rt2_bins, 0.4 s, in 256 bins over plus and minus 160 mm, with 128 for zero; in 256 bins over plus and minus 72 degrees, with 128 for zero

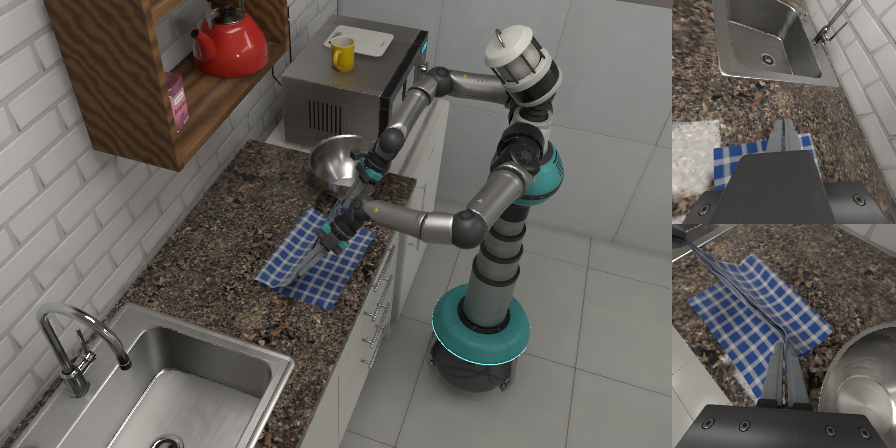R 458 260 1020, 43 43 -79, 65 -76 -6, 3. L 471 559 1037, 52 57 -63, 83 -17 53, 2. Camera 8 1523 2241, 25 -67 -70, -93 -36 0

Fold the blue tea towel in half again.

0 97 130 104 133 119 136 255 94 133 100 124 125 129 241
